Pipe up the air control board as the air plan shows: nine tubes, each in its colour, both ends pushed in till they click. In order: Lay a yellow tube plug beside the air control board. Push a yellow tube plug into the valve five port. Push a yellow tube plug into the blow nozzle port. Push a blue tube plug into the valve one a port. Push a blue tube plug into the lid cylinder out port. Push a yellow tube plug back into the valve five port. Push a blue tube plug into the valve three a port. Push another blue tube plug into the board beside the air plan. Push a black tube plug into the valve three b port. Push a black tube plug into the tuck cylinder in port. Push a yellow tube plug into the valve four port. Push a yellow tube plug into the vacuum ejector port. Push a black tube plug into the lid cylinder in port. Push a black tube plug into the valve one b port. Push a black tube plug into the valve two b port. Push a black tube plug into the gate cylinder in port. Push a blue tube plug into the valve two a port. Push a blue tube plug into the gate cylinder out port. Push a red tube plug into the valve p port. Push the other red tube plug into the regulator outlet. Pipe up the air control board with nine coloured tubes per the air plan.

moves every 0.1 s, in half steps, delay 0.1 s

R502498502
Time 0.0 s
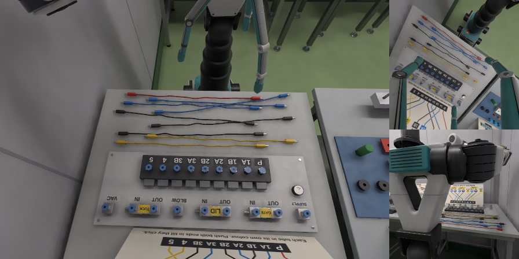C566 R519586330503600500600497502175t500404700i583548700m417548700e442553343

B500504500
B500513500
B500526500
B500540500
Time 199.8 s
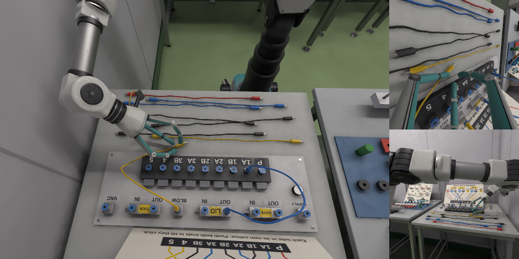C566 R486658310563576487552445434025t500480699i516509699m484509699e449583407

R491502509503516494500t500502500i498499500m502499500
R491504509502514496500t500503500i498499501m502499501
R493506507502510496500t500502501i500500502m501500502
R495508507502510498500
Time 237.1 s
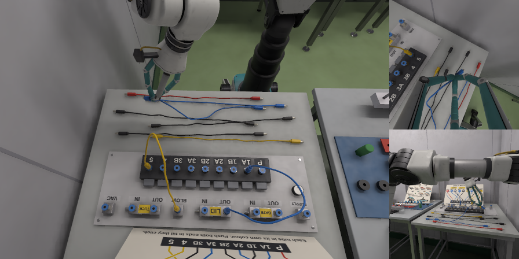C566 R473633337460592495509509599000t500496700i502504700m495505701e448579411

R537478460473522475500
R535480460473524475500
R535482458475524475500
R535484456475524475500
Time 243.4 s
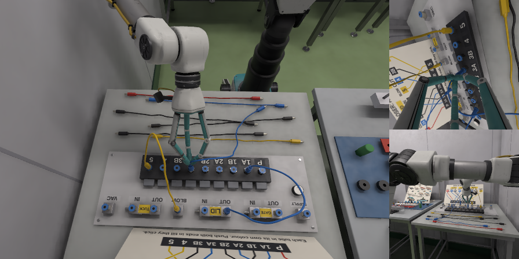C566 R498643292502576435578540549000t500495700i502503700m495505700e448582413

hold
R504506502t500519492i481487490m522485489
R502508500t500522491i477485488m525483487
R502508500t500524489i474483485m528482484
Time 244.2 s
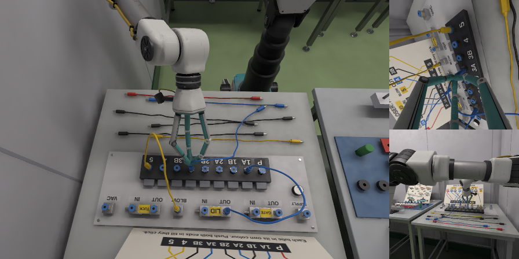C566 R498644292502575434578540548000t500496700i501502699m495504700e448583413

R500512504t500530486m536478479
R500512504
R500514504
R500514504
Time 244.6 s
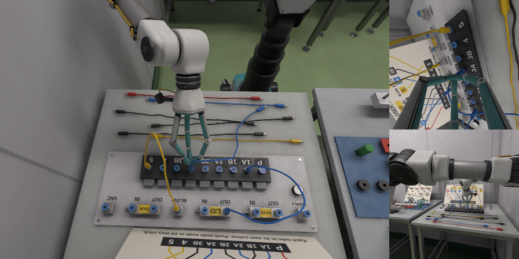C566 R498644292502575434578540548000t500496700i501502699m495504700e448583413

R502516504
R502516502
R502518502
R502518502
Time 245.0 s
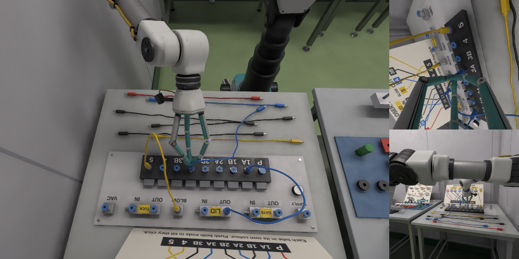C566 R498645292502575434578540548000t500496700i501502699m495504700e448583413

R502516502
R502516504
R502518502
R502498500500500500500
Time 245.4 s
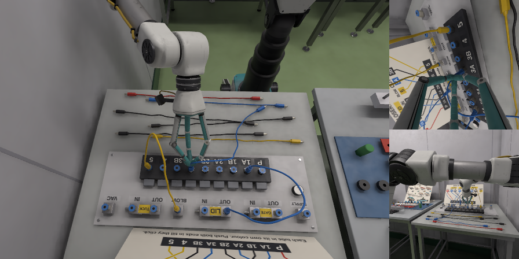C566 R498646292502575434578541548000t500496700i501502699m495503700e448583413

R502498502502500500500
hold
R502502502
hold
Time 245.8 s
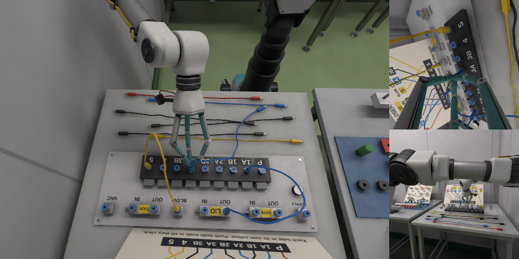C566 R498645292502575434578540548000t500496700i501502699m495504700e448583413

hold
R502502502502500500500
R502500502
R502496502
R502494502
R502492502
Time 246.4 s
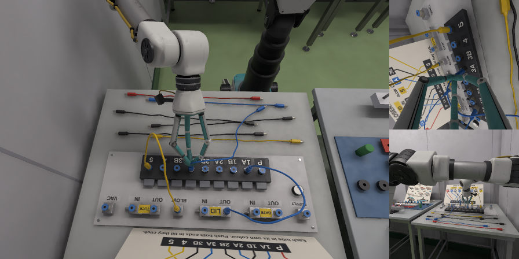C566 R498645292502576434578540549000t500496700i501502699m495504700e448583413

R502490502t500527488i471481483m532481482
R502488502t500519492i481487490m523486489
R502486502t500515495i485489493m518488492
R502484504t500517493i483488491m520487490
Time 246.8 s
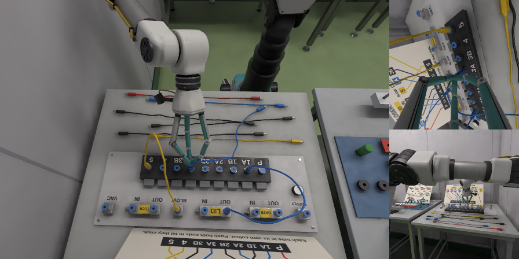C566 R498644292502576435578540549000t500496700i501503699m495504700e448583413

R502496502t500520492i478485488m525484487
Rt500522490i476483486m527482485
hold
hold
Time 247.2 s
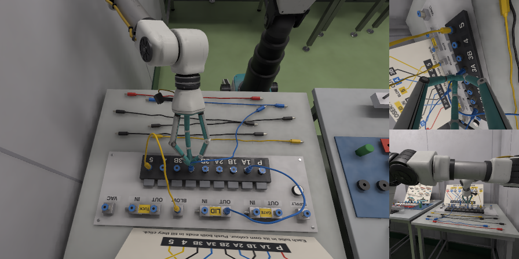C566 R498644292502576435578540549000t500497700i501504700m495505701e448583413

Rt500521491
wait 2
R504498504t500514493i483487490m520486489
R504500504t500498497i500497496m503496495
R501500506t500484500i514505500m489504499
R501498508t500482501i518508501m486507500
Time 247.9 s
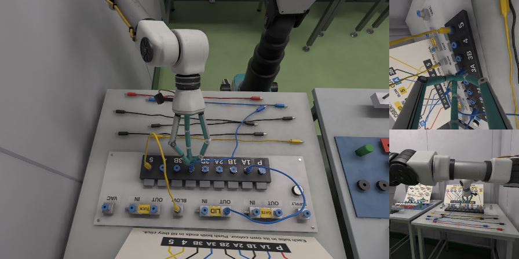C566 R498644292502576435578540549002t500491698i505504698m494505698e448583413

R499496512t500485501m484508501
R500496514t500495500i506503500m494503500
R498492516t500501500i501500500
R498490516t500501500
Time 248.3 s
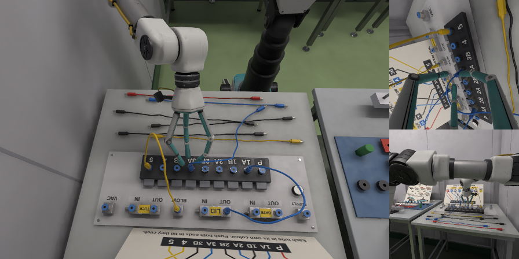C566 R498644294502576435578540549032t500477699i519511699m480512699e447582414

R498490514t500501500m501499500
R498490514
R498490514
R498490514
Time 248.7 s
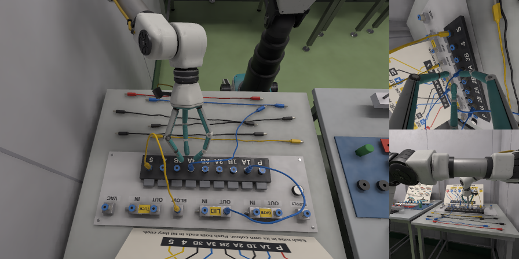C566 R497643296502576435578540549030t500478699i519511699m481511699e447579417

R498490514
R500490514
R498490514
R498488514
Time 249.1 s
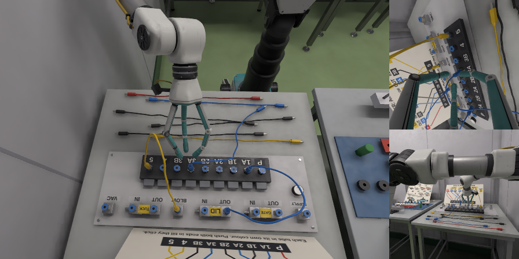C566 R496642298502576435578540549030t500478699i519511699m481511699e446576419

R498490514
R498490514
R498490514
R497488512
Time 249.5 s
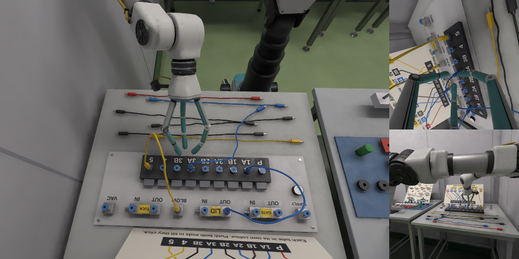C566 R495640300502576435578540549030t500478699i519511699m481511699e446574421

R497490512
R497490512
R499490512
R499492510
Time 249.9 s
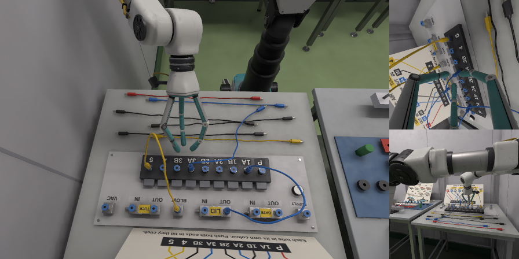C566 R494639302502576435578540549030t500478699i519511699m481511699e446571423

hold
hold
hold
R509492509504504496500
R514488516511508493500
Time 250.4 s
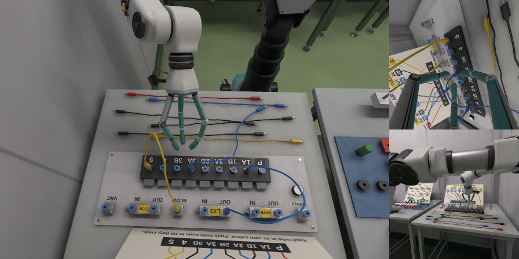C566 R494639303502576435578540549030t500478699i519511699m481511699e446571424

R523482525517512490500t500504499i494497499m505497499
R529480531524516487500t500501500i499499500m501500500
R536478538528520483500t500505499i494496498m506497498
R540478541531522479500t500498501i501501501m499501501
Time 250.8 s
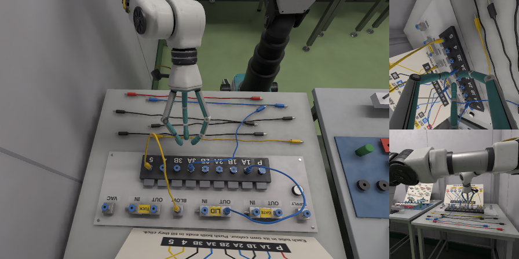C566 R497637307502582443583530546025t500481699i516509699m484509699e446573421

R542480541533522478500t500499501
R542482541533524478500i502501501
R544486539533524480500t500501500i501500500m500500501
R544488537533524480500i499499500m501499500
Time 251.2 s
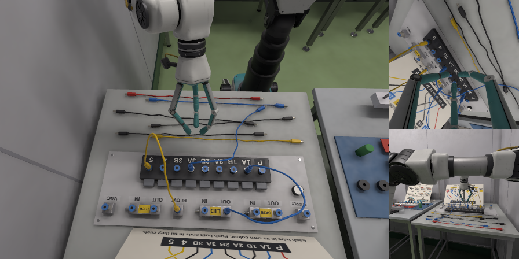C566 R504634315507590458592511538026t500480700i516509700m483510700e447579414

R546490536533522480500t500501500i499500500
R546492534535522480500m502499500
R549494532533522480500t500501500m501500500
R549496530533524478500i499499500m501500500
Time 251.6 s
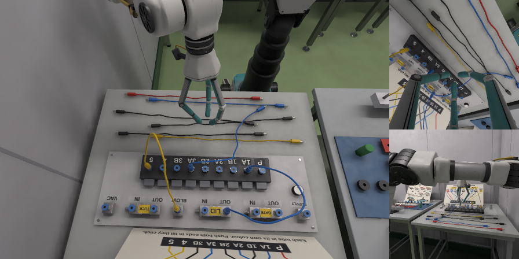C566 R512634322513596474596494526023t500481700i515509700m485509700e450586405

R549500530533524478500t500501500
R551502528533524478500m501499500
R553508526533522480500t500501500
R555512527533522480500i499500500
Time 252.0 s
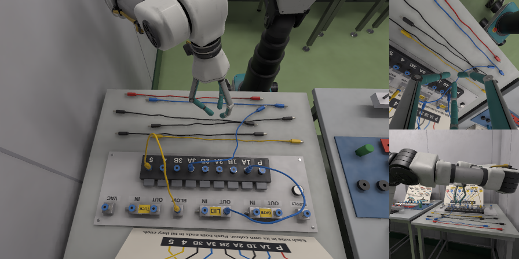C566 R519634327522597488597479512021t500482700i514508700m485509700e452590400

R557516527533522480500t500501500
R556520525533524478500m501499500
R556524525533524478500t500501500m501500500
R558528523533524478500m501500500
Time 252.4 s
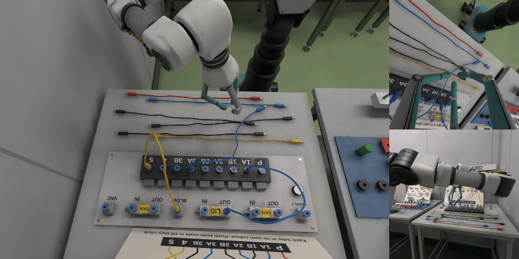C566 R530637332534594504594466492019t500483700i514508699m486508700e455596395

R558534523533524480500t500501500i499499500
R558536521533522480500i500499500m501499500
R556538521533524480500t500505499i494496498m506496498
R552540522533524478500t500501500i499500500m501499500
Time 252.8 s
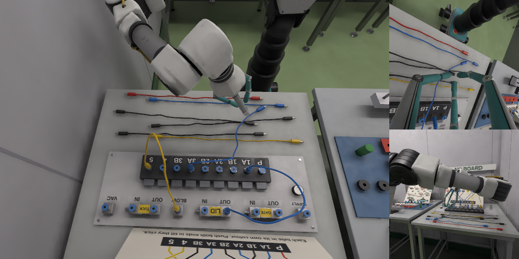C566 R539642336545588515588459475017t500484700i513507699m487508700e457601393

R548544522531524477500
R544550523531522479500i502501501
R540554523526520483500
R536560520520516486500
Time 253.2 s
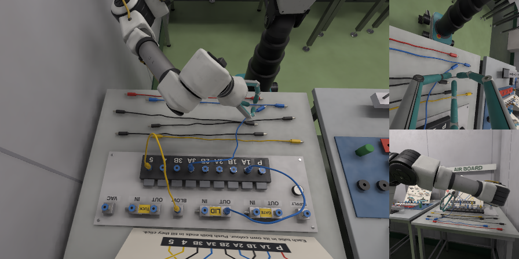C566 R549650341559577524576456453015t500486699i512507699m489507700e459608395

R528556515513510489500
R519548512509506493500
R511530507504504496500
hold
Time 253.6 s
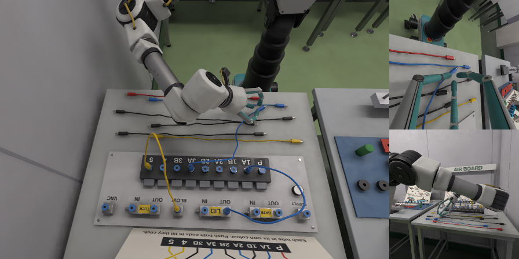C566 R553659343565571527571456445015t500486699i512507699m488507700e460612397

hold
hold
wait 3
R502502502
R502508502
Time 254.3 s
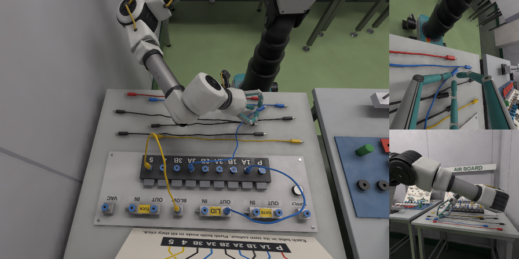C566 R554660343566570527570456444015t500486699i512507699m488507700e460612398

R502512502
R502512504
R502512504
R502510504
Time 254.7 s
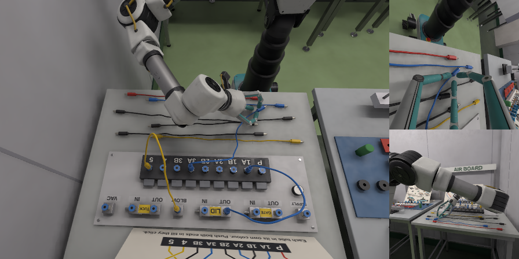C566 R554662343566570527570456444015t500486699i512507699m488507700e460613398

R502508504
R502504502
R502504502
hold
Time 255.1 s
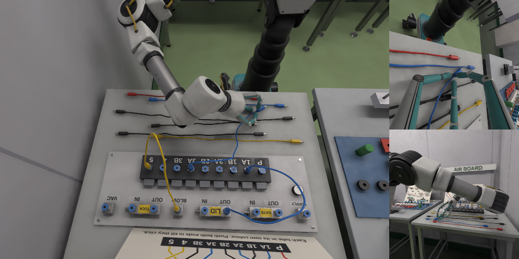C566 R554663344566570527570456444015t500486699i512507699m488507700e460613398

R502502502
R500502504
R500504504
R500504502
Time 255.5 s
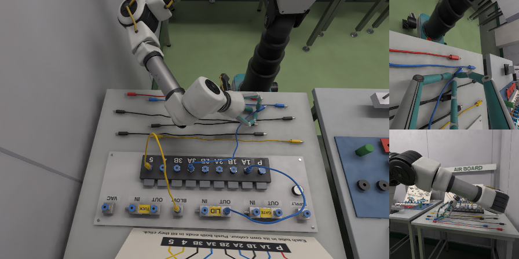C566 R553664344566570527570456444014t500487699i512507699m488507700e460613399

R502496500t500499501
Rt500498501
hold
Rt500498501
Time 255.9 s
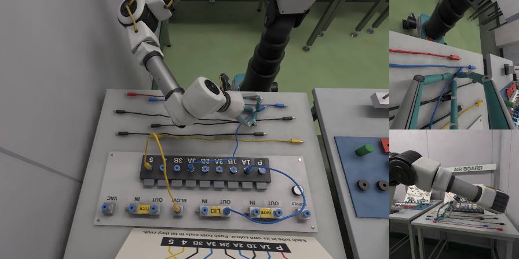C566 R553664344566570527570456444014t500487699i512507699m488507700e460613398

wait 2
R502502504t500505500i496498500m505497500
R502506504t500506500
R502506502t500506500i496498500m505497500
R502506502t500506500i496498500m505497500
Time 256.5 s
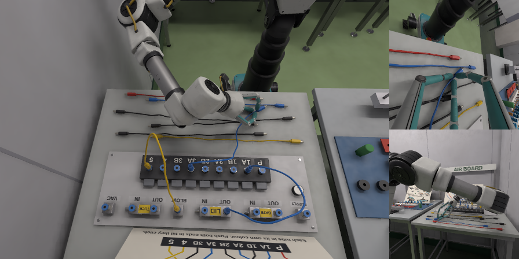C566 R553664344566570527570456444006t500491700i509505699m492504700e460613399

Rt500506500i496498500m505497500
Rt500506499i496497500m505496499
R504504500t500506500i495497500m506494499
Rt500502499i495496499m502496498
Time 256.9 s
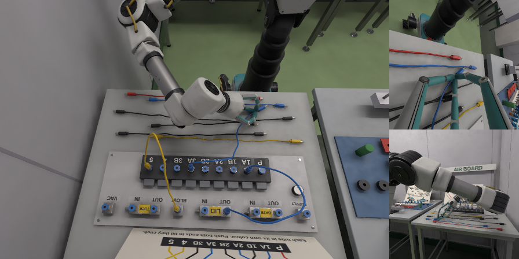C566 R553665344566570527570456444000t500496700i506504700m494506701e460613399

Rt500502499i494495499m502496498
Rt500507497i493495497m508493496
Rt500515495i485490493m517488493
Rt500521491i477485487m525483487
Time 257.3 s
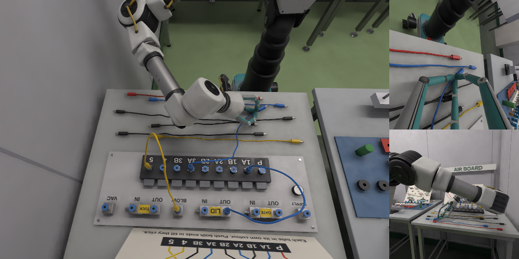C566 R553665344566570527570456444000t500496700i505504701m494506701e460614399

Rt500523490i474484485m527481485
hold
R502500502m527481486
R502492502
